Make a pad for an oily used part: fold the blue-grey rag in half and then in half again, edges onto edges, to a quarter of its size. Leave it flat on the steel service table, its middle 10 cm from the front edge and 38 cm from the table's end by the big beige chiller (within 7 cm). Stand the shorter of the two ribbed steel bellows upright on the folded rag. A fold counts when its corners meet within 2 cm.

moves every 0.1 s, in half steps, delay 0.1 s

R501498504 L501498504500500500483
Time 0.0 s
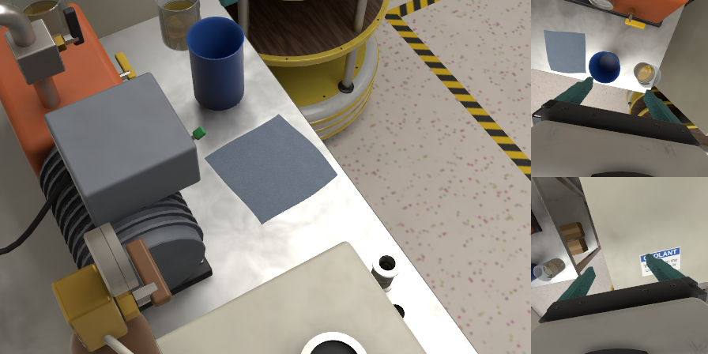C558 R422659526500600500450500587110e456571605 L483669440500600500450500587110e523577516

L509498490496498508500
L524500471490494520460
L541504448485492537460
L555506426478488552460
L556518415475486555460
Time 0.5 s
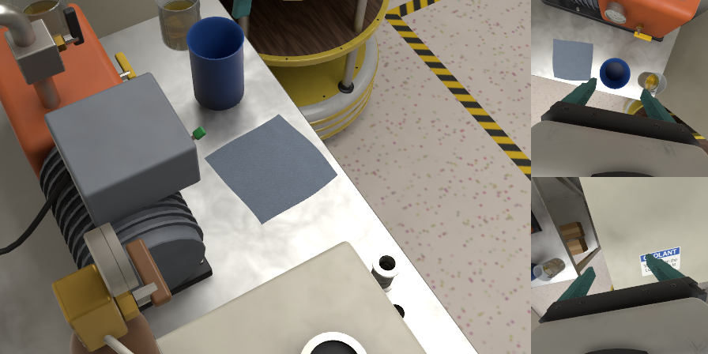C558 R422659526500600500450500587110e457571605 L491671429475596489446495584074e531576517

L545534417474486553462
L525558426478488546500
L506582439484490533500
L489596451488492525500
L481598458490494520500e564582434
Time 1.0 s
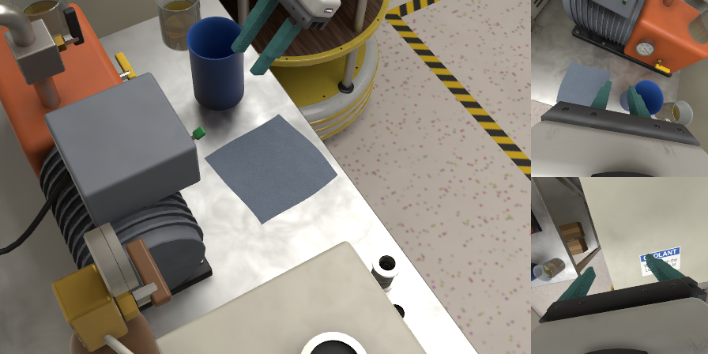C558 R422659526500600500450500587110e456571605 L496689410444577470440488579036e548589504

L484582465491496516500e557580444
L487560475492496513500
L490534489
hold
L499500503499500503500
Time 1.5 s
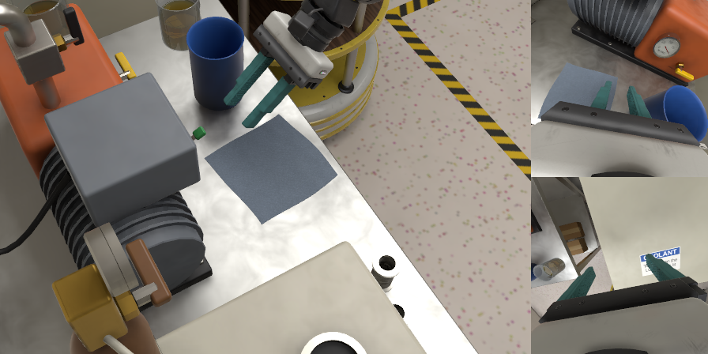C558 R422659526500600500450500587110e456571605 L494703403439570465439486578036e558603495

hold
L501498502500500500496
L501510502494500496500
L502530499486500490493
L504542499483500487500
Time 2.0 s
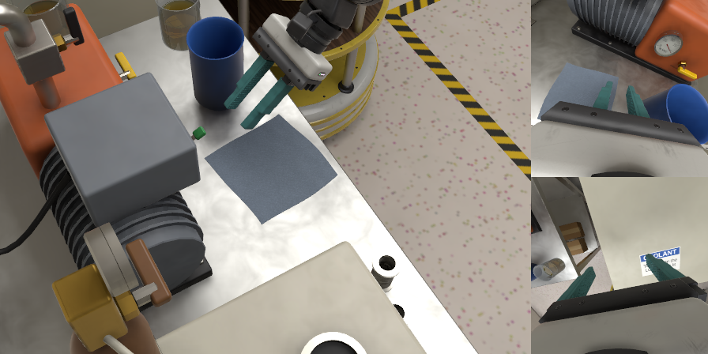C558 R422659526500600500450500587110e456571605 L494707403441570461439492579029e559605495

L504546499483500487500
L502540499489500491500
L501534502
L501526504
L501514502
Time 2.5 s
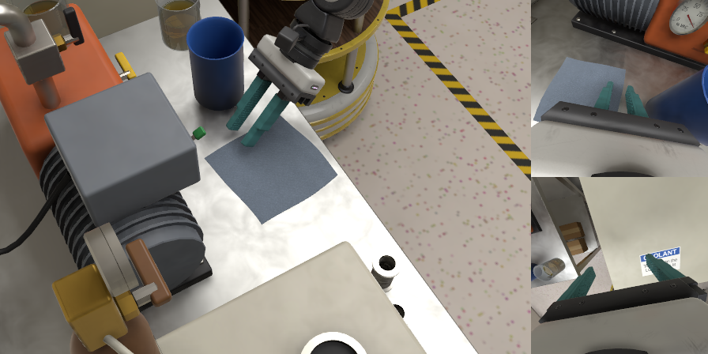C558 R422659526500600500450500587110e456571605 L494718402445571455439502579029e564612492

L501506502
hold
hold
L501502504500500500494
hold
hold
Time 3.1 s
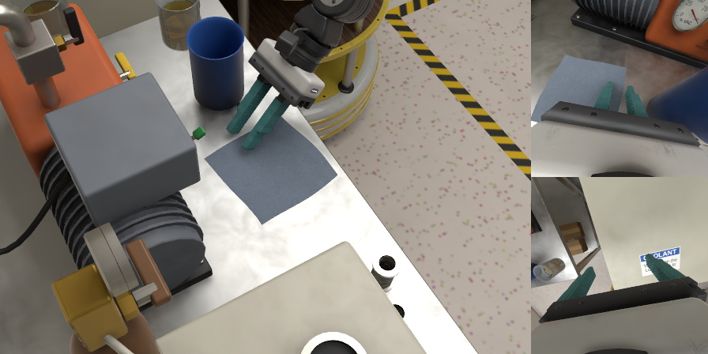C558 R422659526500600500450500587110e456571605 L494718402445570455439503579029e565613492

hold
hold
hold
L501502504500500500494
hold
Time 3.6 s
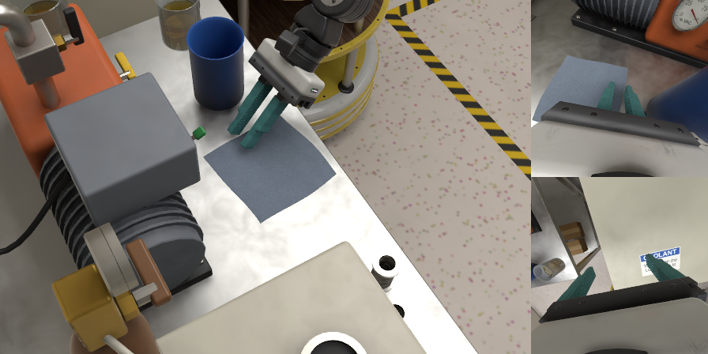C558 R422659526500600500450500587110e456571605 L494718402445570455439503579017e565613492

hold
hold
L501502504502500499494
hold
hold
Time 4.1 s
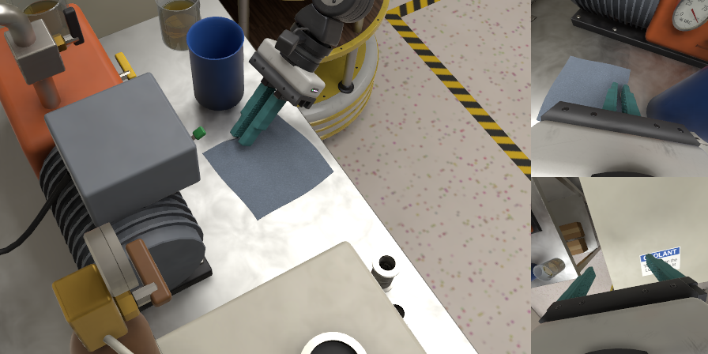C558 R422659526500600500450500587110e456571605 L494718402445570455439503579011e565613492

L499502504
L499502504502500499497
L499502504502500499504
hold
L499502504501500502500
L499502504501500502495
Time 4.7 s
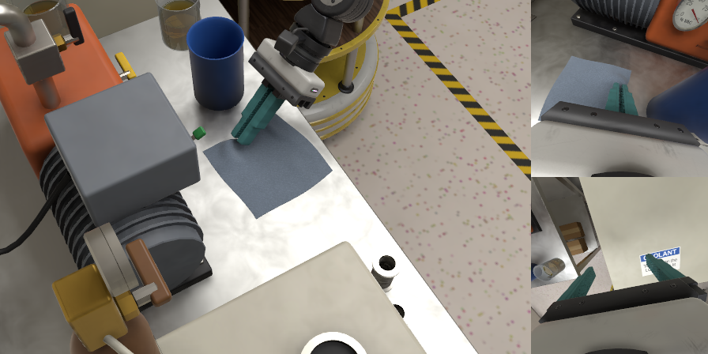C558 R422659526500600500450500587110e456571605 L494718402445571455439503579006e565613492

hold
L503496501
L507478496508500504500
L513456487513500508500
L519444476517500513500
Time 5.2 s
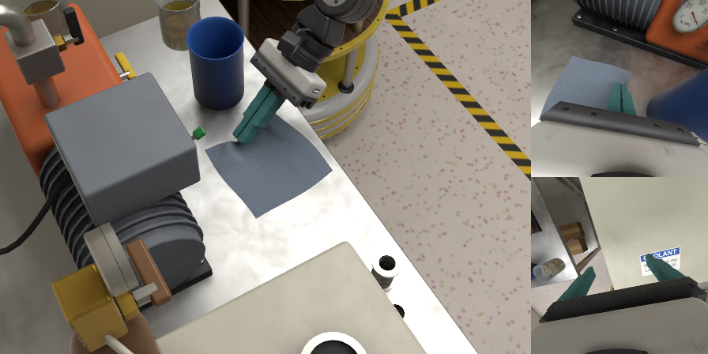C558 R422659526500600500450500587110e456571605 L495715401444571457439499579002e561610492

L527448468520500516500
L534464459524500519500
L538480455524500519500
L534496459520500516500
L527506468515500514500
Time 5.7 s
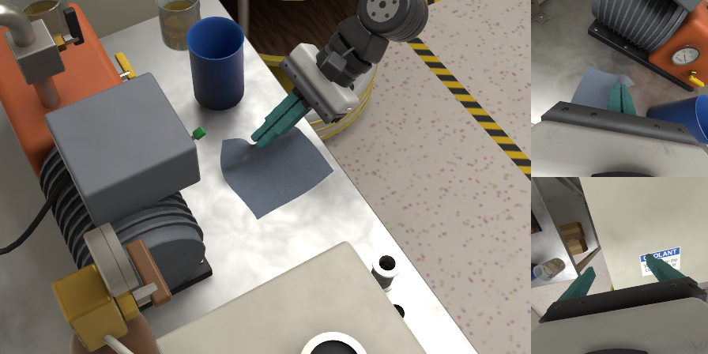C558 R422659526500600500450500587110e456571605 L504706390433568472441473576002e558618485

L516506484507500508500
hold
L499496503500500500500
hold
hold
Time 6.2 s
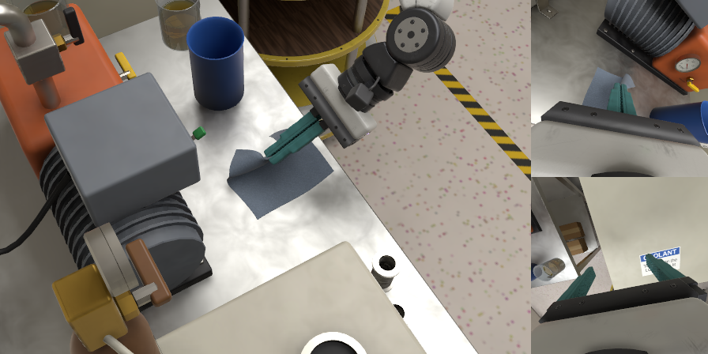C558 R422658526500600500450500587110e456571605 L506707387429566476443466575002e558623483

hold
hold
L502496506
hold
hold
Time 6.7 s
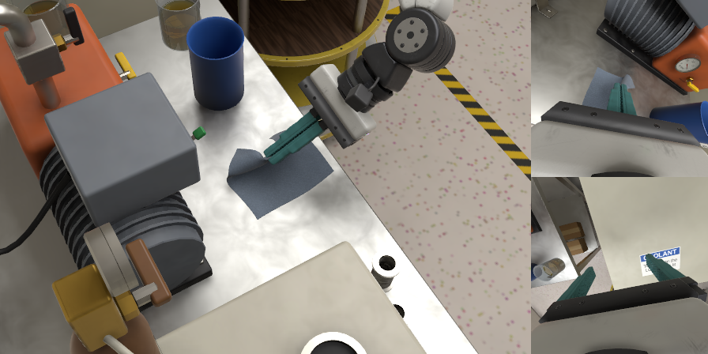C558 R422659526500600500450500587110e456571605 L506707387429566476443466574002e558623483

L501496504
hold
hold
hold
hold
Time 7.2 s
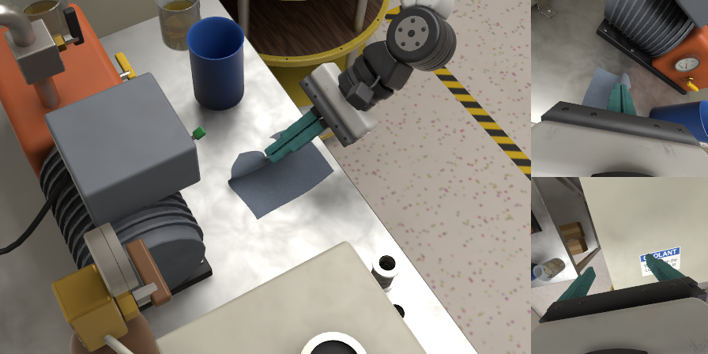C558 R422659526500600500450500587110e456571605 L506707387429566476443466575002e558623483

hold
hold
L504506494503500501500
L510516486506500504500
L512524481506500506500
L514524480506500506500
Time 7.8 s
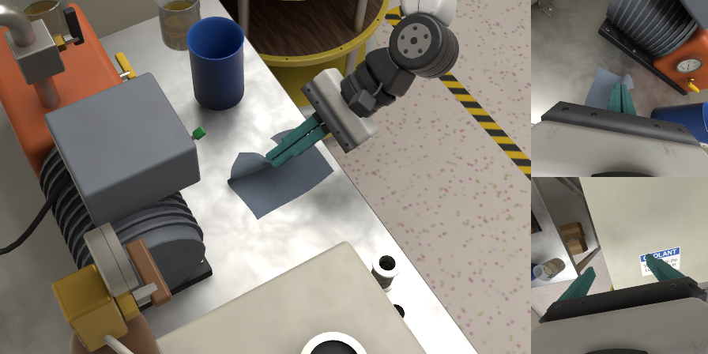C558 R422659526500600500450500587110e456571605 L508710385428566478443463574002e557630480

L513520483506500504500
L510516486503498503500
L506508494
hold
L501498502500500500500
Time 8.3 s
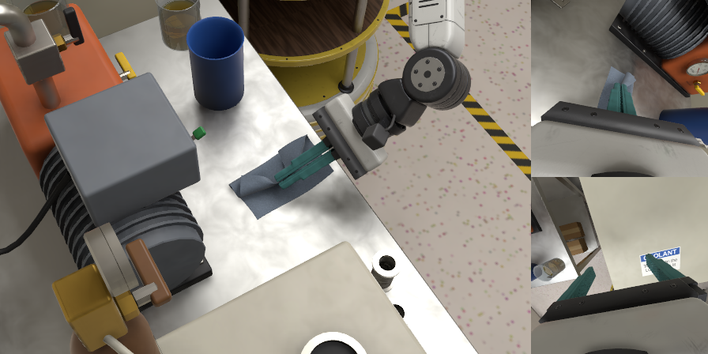C558 R422659526500600500450500587110e456571605 L510714381426564480444458572002e557638477

hold
hold
hold
L501496504500500500527
hold
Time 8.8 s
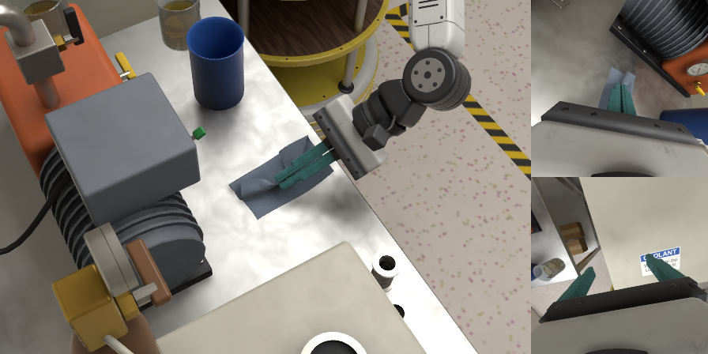C558 R422659526500600500450500587110e456571605 L510715381426564480444458572002e556638476

hold
hold
hold
hold
L501496502
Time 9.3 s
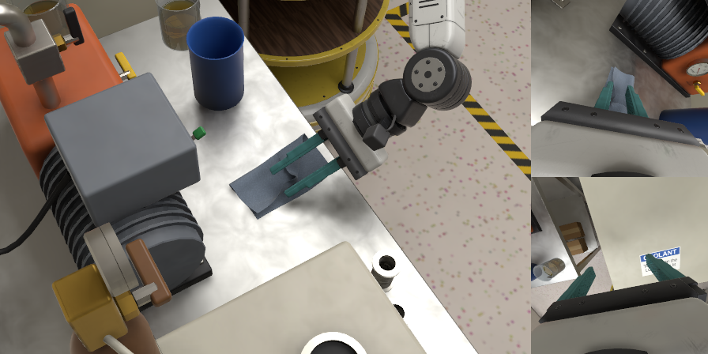C558 R422659526500600500450500587110e456571605 L510714381426564480444458572029e556638476

L508480493498500501500
L514464485497498497500
L509454490494490487500
L502452499493480479500
L496468508509462476500
